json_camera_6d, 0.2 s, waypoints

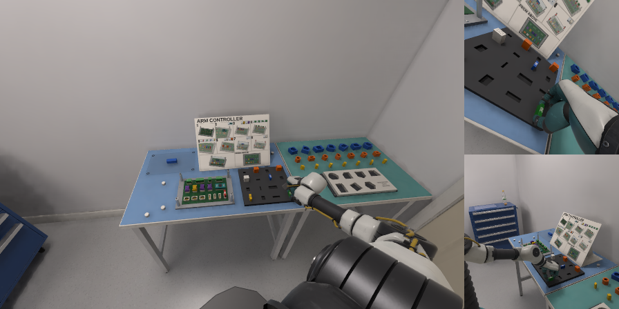R 286 193 895, -1 76 65, -10 -65 75, 11, tips 15 28 124, 15 65 125, 6 44 69, -10 40 61, -21 40 55. Base. Head -36 40. Camera 761, 1 -76 -65
{"arm": {"position": [0.286, 0.193, 0.895], "rotation": [-0.994, 0.064, -0.083, -0.105, -0.650, 0.753], "gripper": 0.011, "thumb": [0.015, 0.028, 0.124], "index": [0.015, 0.065, 0.125], "middle": [0.006, 0.044, 0.069], "ring": [-0.010, 0.040, 0.061], "little": [-0.021, 0.040, 0.055]}, "base": [0.000, 0.000, 0.000], "head": [-0.627, 0.697]}

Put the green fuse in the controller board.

{"arm": {"position": [0.286, 0.187, 0.890], "rotation": [-0.994, 0.065, -0.083, -0.105, -0.646, 0.756], "gripper": 0.000, "thumb": [0.018, 0.054, 0.115], "index": [0.019, 0.041, 0.116], "middle": [0.006, 0.044, 0.064], "ring": [-0.010, 0.041, 0.057], "little": [-0.021, 0.040, 0.053]}, "base": [0.000, 0.000, 0.000], "head": [-0.626, 0.697]}
